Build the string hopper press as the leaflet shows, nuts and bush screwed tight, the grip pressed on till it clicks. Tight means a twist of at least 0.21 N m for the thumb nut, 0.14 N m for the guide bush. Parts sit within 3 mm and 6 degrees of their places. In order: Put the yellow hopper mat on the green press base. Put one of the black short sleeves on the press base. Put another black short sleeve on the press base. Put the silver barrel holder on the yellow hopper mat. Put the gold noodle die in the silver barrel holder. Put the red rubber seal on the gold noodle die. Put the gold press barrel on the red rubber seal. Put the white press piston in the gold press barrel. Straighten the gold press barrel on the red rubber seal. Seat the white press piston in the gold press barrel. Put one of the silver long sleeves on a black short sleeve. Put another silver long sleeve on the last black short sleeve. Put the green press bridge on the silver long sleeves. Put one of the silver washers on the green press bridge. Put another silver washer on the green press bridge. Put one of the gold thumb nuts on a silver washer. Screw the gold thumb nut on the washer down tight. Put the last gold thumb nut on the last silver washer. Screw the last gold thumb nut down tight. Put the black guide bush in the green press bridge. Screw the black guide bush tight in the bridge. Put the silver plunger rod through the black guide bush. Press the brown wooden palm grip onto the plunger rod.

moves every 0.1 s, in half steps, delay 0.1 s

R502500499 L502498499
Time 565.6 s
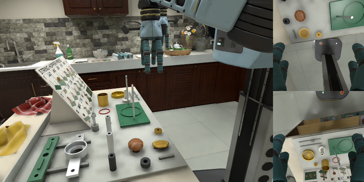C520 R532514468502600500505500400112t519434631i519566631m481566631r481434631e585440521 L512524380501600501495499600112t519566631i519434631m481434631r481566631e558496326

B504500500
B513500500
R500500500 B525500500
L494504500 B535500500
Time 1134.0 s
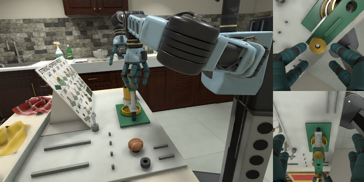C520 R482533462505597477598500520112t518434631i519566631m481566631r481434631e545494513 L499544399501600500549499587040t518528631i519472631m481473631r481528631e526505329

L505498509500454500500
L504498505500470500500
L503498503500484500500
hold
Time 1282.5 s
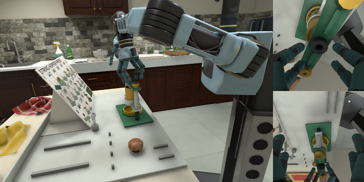C520 R482533463505597477598500520112t518434631i519566631m481566631r481434631e545494513 L494545417516597483575499566045t518530631i519469631m481469631r481532631e518494356

Lt500495499i500509499m500506499r500492499
L504500501t500495500i500505500m500505500r500495500
L505500503i500505500m500505500r500495500
Lt500496500i500505500m500505500r500496500
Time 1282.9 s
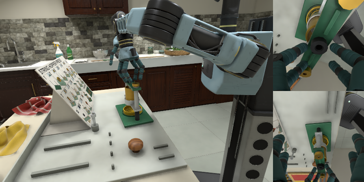C520 R482533463505597477598500520112t518434631i519566631m481566631r481434631e545494513 L495545418516597483575499566035t518526631i519475631m481473631r481527631e518494356

L502500501t500495500i500505500m500505500r500496500
Li500505500m500505500r500496500
Lt500496500i500499500m500505500r500496500
Lt500501500i500499500m500505500r500496500
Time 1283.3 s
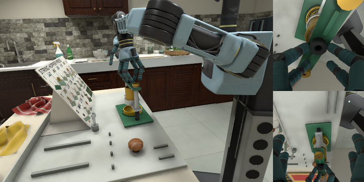C520 R482533463505597477598500520112t518434631i519566631m481566631r481434631e545494513 L495545418516597483575499566027t518522631i519478631m481478631r481523631e518494357

Lt500501500m500505500r500496500
Lm500505500r500499500
Lm500505500r500502500
Lm500505500
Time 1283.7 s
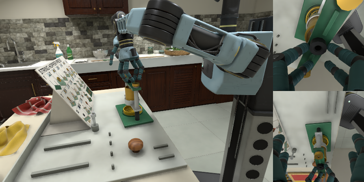C520 R482533463505597477598500520112t518434631i519566631m481566631r481434631e545494513 L495545418516597483575499566029t518522631i519477631m481484631r481519631e518494357

Lm500505500
Lm500505500
Lm500505500
Lm500505500
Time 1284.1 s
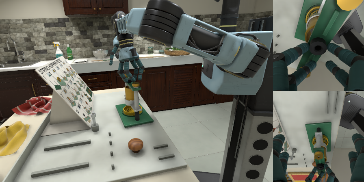C520 R482533463505597477598500520112t518434631i519566631m481566631r481434631e545494513 L495545418516597483575499566029t518522631i519477631m481489631r481522631e518494357

Lm500505500
Li500501500m500503500
Lt500492498i500512496m500509495r500489497
Lt500496500i500505500m500502500r500496500
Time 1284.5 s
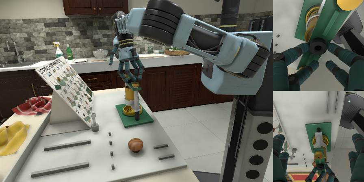C520 R482533463505597477598500520112t518434631i519566631m481566631r481434631e545494513 L495545418516597483575499566029t518522631i519477631m481494631r481522631e518494357

Lt500501500i500499500r500497501
Li500499500r500499501
Lr500497501
Lr500496500
Lr500496500
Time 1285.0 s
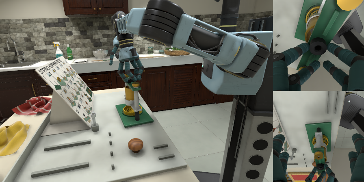C520 R482533463505597477598500520112t518434631i519566631m481566631r481434631e545494513 L495545418516597483575499566029t518522631i519477631m481496631r481515631e518494357

Lr500495500
Lr500495500
L502500499500504500500r500495500
L502500499500510500500r500495500
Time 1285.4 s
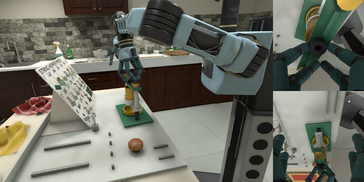C520 R482533463505597477598500520112t518434631i519566631m481566631r481434631e545494513 L495545418516597483575499566029t518522631i519477631m481495631r481510631e518494357

L500498500500514500500r500495500
L499498498500516500500t500498500i500504499m500505498r500496498
L499498498500518500500t500491497i500515495m500515492r500486492
L501498498500518500500t500484494i500525490m500524485r500478486
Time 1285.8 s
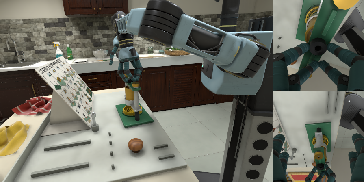C520 R482533463505597477598500520112t518434631i519566631m481566631r481434631e545494513 L494545418515597482580499560027t518522631i519478631m481495631r481508631e518494357

L501498498500518500500i500523491m500523486r500478487
L501498498500518500500i500523491m500523486r500478487
L501498498500518500500t500485494i500524490m500524485r500477486
L501498498500518500500t500484494i500526489m500526484r500475485
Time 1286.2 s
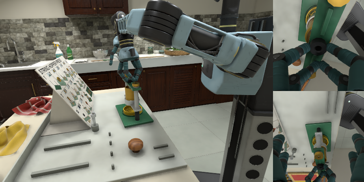C520 R482533463505597477598500520112t518434631i519566631m481566631r481434631e545494513 L494545418513597481585499552024t519520630i519480630m481496630r481507630e517495357

L501498498500518500500
L501498498500518500500
L501498498500516500500
L502498499500512500500
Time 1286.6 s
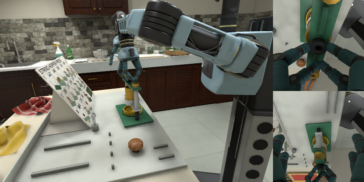C520 R482533463505597477598500520112t518434631i519566631m481566631r481434631e545494513 L494545417511597479590499543023t519519630i519480630m481497631r481507630e517495357

L502498499500510500500
L502498499500508500500
L501498498501508502500
hold
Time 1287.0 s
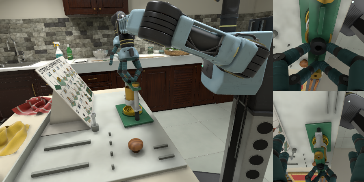C520 R482533463505597477598500520112t518434631i519566631m481566631r481434631e545494513 L494545417510597479593499538023t519519630i519480630m481497631r481507630e517495357

L501498498500506500500
L502498499500508500500
L502498499500508500500
L502498499500508500500
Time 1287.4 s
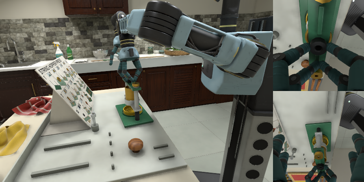C520 R482533463505597477598500520112t518434631i519566631m481566631r481434631e545494513 L493545417509597478594499534023t520519630i519480630m481497631r481507630e517495357

hold
L502498499500506500500
L502498499500506500500i501526488
L502498499500500500500i501526488
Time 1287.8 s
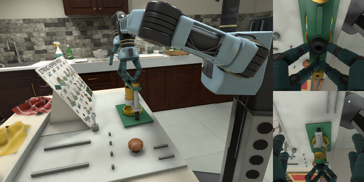C520 R482533463505597477598500520112t518434631i519566631m481566631r481434631e545494513 L493545417508597478595499531023t520519630i519480630m481497631r481507630e517495357

Li501526488
Li502526488
Li502526488
Li502526488
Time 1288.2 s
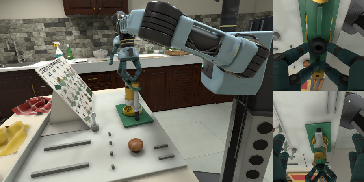C520 R482533463505597477598500520112t518434631i519566631m481566631r481434631e545494513 L493545417509597478595499532023t520519630i519480630m481497631r481507630e517495358

Li502526488
Li502526488
Li502526488
Li502526488
Li502526488
Li502526488
Li502526488
Li503526488
Li503526488
Li503526488
Li503526488
Li503526488
Li503526488
Li503526488
Li503526488
Li503526488
L502500499500504500500i503526488
L502500499500508500500i503526488
L502498499500512500500i504526488
L502498499500514500500t499485495i504526488
L502498499500514500500i504526488
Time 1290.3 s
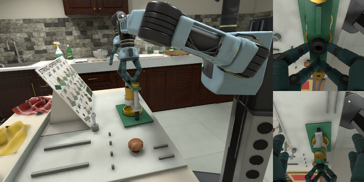C520 R482533463505597477598500520112t518434631i519566631m481566631r481434631e545494513 L493545417508597477596499528023t520519630i519480630m481497631r481507630e517495358

L502500499500512500500i504526488
L502500499500510500500i504526488
L502498499500508500500i504526488
Li504526488
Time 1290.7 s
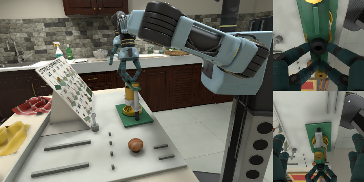C520 R482533463505597477598500520112t518434631i519566631m481566631r481434631e545494513 L493545417506597477598499522023t520519630i519480630m481497631r481507630e517495358

L502498499500506500500i504526488
Li504526488
L502498499500506500500i504526488
L502498499502506499500i505526488
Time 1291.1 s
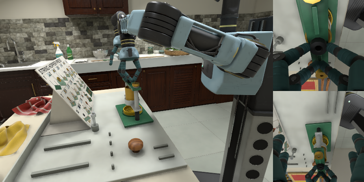C520 R482533463505597477598500520112t518434631i519566631m481566631r481434631e545494513 L493545417506597476598499520023t520519630i519480630m481497631r481507630e517495358

L502498499502506499500i505526488
L502498499501506502500i505526488
L502498499501506502500i505526488
L502498499500506500500i505526488
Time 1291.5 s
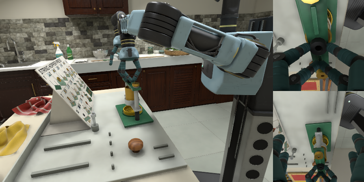C520 R482533463505597477598500520112t518434631i519566631m481566631r481434631e545494513 L493545417505597477598499518023t520519630i519480630m481497631r481507630e517495357

L502500499500506500500i505526488
L502498499500508500500i505526488e501494504
L500498500500510500500i505526488
Lt498485495i505526488
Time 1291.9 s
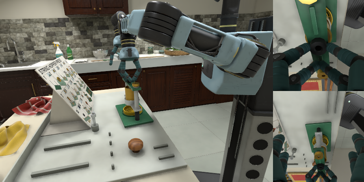C520 R482533463505597477598500520112t518434631i519566631m481566631r481434631e545494513 L493545417504597477599499515023t520519630i519480630m481497631r481507630e517495357

Li505526488
Li505526488
Li506526488
Li506526488
Li506526488
Li506526488
Li506526488
Li506526488
Li506526488
Li506526488
Li506526488
Li506526488
Li506526488
Li506526488
Li505526488
Li505526488
Li505526488
Li505526488
Li505526488
Li505526488
Li505526488
Li505526488
Li505526488
Li505526488
Li505526488
Lt500490497i503516494m500516491r500484492
Lt500498500i501503499m500503499r500497499
Lt500502500i500498500m500498500r500502500
Lt500504500i500496500m500496500r500504500
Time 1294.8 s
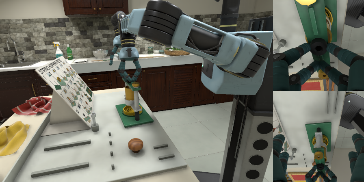C520 R482533463505597477598500520112t518434631i519566631m481566631r481434631e545494513 L492545417504597476599499513024t519520630i519480631m481496631r481508631e517494358

Lt500508500i500492500m500489500r500511500
Lt500514500i500487500m500476500r500520500
Lt500509500i500492500
Lt500501501i500498501
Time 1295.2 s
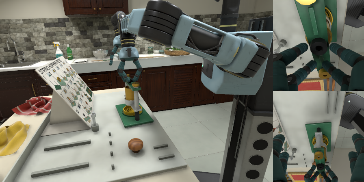C520 R482533463505597477598500520112t518434631i519566631m481566631r481434631e545494513 L492545417504597476599499512040t519529631i519472631m481486631r481518631e517494357

hold
Lt500497500i500502500
Lr500501500
Lm500499500r500501500
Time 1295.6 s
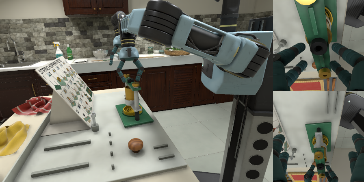C520 R482533463505597477598500520112t518434631i519566631m481566631r481434631e545494513 L492545417504597476599499512043t519530631i519470631m481470631r481530631e517494357

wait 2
L504484499e505488503
L502468499e512474505
L498454494502496501500e516464504
L491452490503488503500
L483464484505478505500
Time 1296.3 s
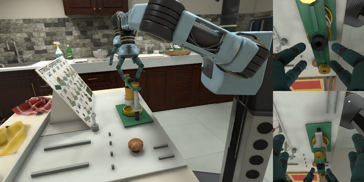C520 R482533463505597477598500520112t518434631i519566631m481566631r481434631e545494513 L492540417504597477599499513043t519530631i519470631m481470631r481530631e520489357

L477478477507468504500
L474492474510462506500
L472498473510460506500
L472500473510460506500
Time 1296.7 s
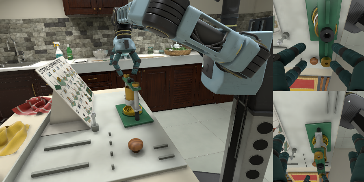C520 R482533463505597477598500520112t518434631i519566631m481566631r481434631e545494513 L489536414505598481596500528043t519530631i519470631m481470631r481530631e520489355

L470500473510460506500t500499500i500501500m500502500r500499500
L470500473510460507500m500501500
L469502471510462507500m500501500e506502476
L471502471510462507500t500496500i500506499m500507499r500493499
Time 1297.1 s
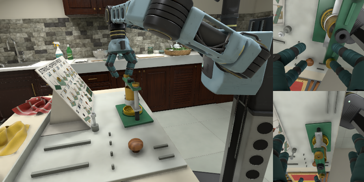C520 R482533463505597477598500520112t518434631i519566631m481566631r481434631e545494513 L483536410505599489587501550042t519529631i519471631m481471631r481530631e521490350

L472500473510462506500t500500501i500501500m500501500r500499500
L472500473508460506500t500496500i500506499m500507499r500494499
L470502473508460506500t499500500i500499500m500499500r500501500
L470510473508460506500t500500499
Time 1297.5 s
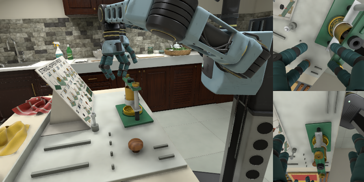C520 R482533462505597477598500520112t518434631i519566631m481566631r481434631e545494513 L478537405504600496573500568037t519528631i519474631m481474631r481526631e522491346

L470516473505460505500t500501500i500498501r500501501
L470524473503460503500t501500500
L470528473501458502500m500501500
L469534471501458502500t500496500i500507499m500507499r500494499
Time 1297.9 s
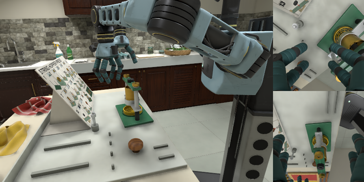C520 R482533462505597477598500520112t518434631i519566631m481566631r481434631e545494513 L471540399502600500552499585038t519527631i519473631m481474631r481526631e522493343

L467536472501458502500t500499500i500501500m500501500r500500499
L469538469500460500500m500499500r500501500
L469538471500460500500
L469538471498460501500e493512506
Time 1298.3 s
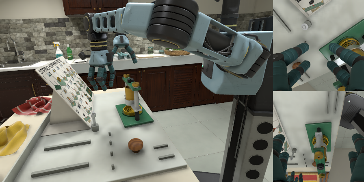C520 R482533462505597477598500520112t518434631i519566631m481566631r481434631e545494513 L466546394502600500530499595034t519526631i519475631m481476631r481525631e521496342

L472540475499460502500
L478550479499466502500
L483560484501476502500
L491564490501486502500
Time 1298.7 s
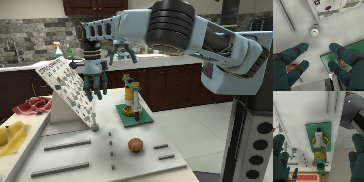C520 R482533462505597477598500520112t518434631i519566631m481566631r481434631e545494513 L461553391502600500510500599035t519526631i519474631m481474631r481526631e521498342

L496564495
L501554498
L502540499
L502522501
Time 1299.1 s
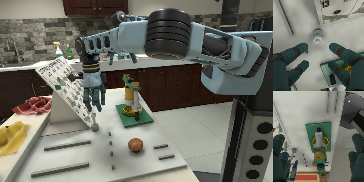C520 R482533462505597477598500520112t518434631i519566631m481566631r481434631e545494513 L459565389501600500504500600035t519526631i519474631m481474631r481526631e519502341

L502510501500500500500
hold
hold
hold
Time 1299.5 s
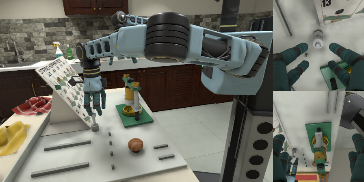C520 R482533462505597477598500520112t518434631i519566631m481566631r481434631e545494513 L459567389501600500504500600035t519526631i519474631m481474631r481526631e519503342

L504502501
L504506501
L504512499
L504516499
L504518499
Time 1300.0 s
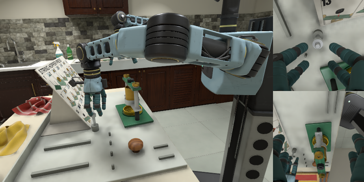C520 R482533462505597477598500520112t518434631i519566631m481566631r481434631e545494513 L460568389501600500504500600035t519526631i519474631m481474631r481526631e519503341

L502518499
L502514499
L502510499
hold
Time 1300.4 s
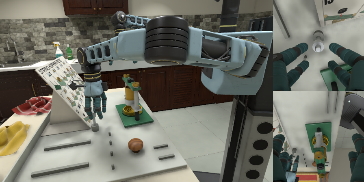C520 R482533462505597477598500520112t518434631i519566631m481566631r481434631e545494513 L460571389501600500504500600035t519526631i519474631m481474631r481526631e519505341

hold
hold
Lt500495500i500505500m500504500r500495500
hold
Li500505500r500495500
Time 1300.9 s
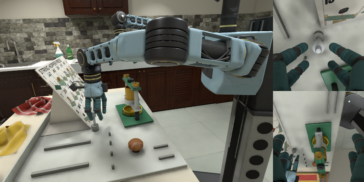C520 R482533462505597477598500520112t518434631i519566631m481566631r481434631e545494513 L460572389501600500504500600034t519525631i519475631m481475631r481525631e519505341

Lt500495500i500505500m500504500r500495500
Li500505500m500504500r500495500
Lt500496500i500505500m500504500r500495500
Lt500495500i500505500m500504500r500495500
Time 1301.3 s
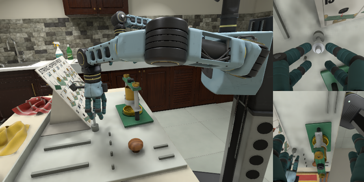C520 R482533462505597477598500520112t518434631i519566631m481566631r481434631e545494513 L460572389501600500504500600021t519519631i519481631m481480631r481519631e519505341

Li500505500m500504500r500495500
Lt500501500i500500499m500504501r500495500
Lm500504501r500495500
Li500500499m500504500r500495500
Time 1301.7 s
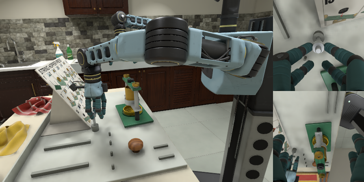C520 R482533462505597477598500520112t518434631i519566631m481566631r481434631e545494513 L460572389501600500504500600018t519517631i519483631m481485631r481513631e519505341

Lm500505500r500495500
Lm500506500r500495500
Lm500505500r500495500
Lm500505500
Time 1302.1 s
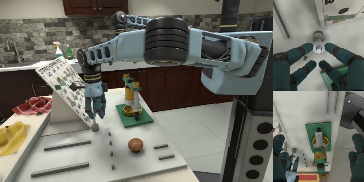C520 R482533462505597477598500520112t518434631i519566631m481566631r481434631e545494513 L460572389501600500504500600019t519518631i519483631m481489631r481508631e519505341

Lt500498500i500503500m500503499r500497499
Lt500492498i500510497m500510495r500490495
Lt500488496i500517494m500517491r500483491
Lt500487495i500519492m500519490r500481490
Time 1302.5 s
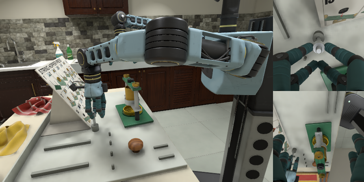C520 R482533462505597477598500520112t518434631i519566631m481566631r481434631e545494513 L460572389501600500504500600015t519516631i519484631m481493631r481505631e519505341

Li500520492r500481490
hold
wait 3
L502496499
L504490501
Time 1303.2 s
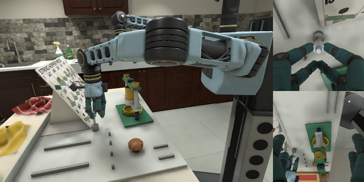C520 R482533462505597477598500520112t518434631i519566631m481566631r481434631e545494513 L460572389501600500504500600014t519515631i519485631m481493631r481504631e519505341

L504486501
L504484501
L502484501
L502484501
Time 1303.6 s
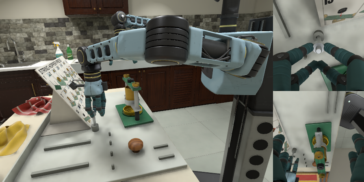C520 R482533462505597477598500520112t518434631i519566631m481566631r481434631e545494513 L460570389501600500504499600014t519515631i519485631m481493631r481504631e519504341

L502484501
L504482499
L504482499
L504482499
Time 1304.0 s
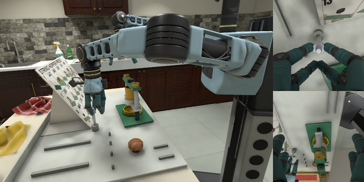C520 R482533462505597477598500520112t518434631i519566631m481566631r481434631e545494513 L460567389501600500504500600014t519515631i519485631m481493631r481504631e519504341

L502484499
L502484499
L502484501
L502484501
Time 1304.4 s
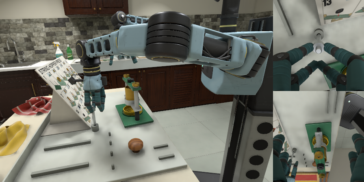C520 R482533462505597477598500520112t518434631i519566631m481566631r481434631e545494513 L460565389501600500504499600014t519515631i519485631m481493631r481504631e519503341

L502486501
L502490501
hold
L502496501
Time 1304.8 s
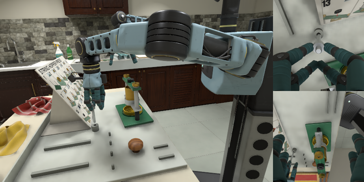C520 R482533462505597477598500520112t518434631i519566631m481566631r481434631e545494513 L460563389501600500504499600014t519515631i519485631m481493631r481504631e520502341

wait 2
Re496494501 L504484501e497488505
L507466504
L510446507
L514432513
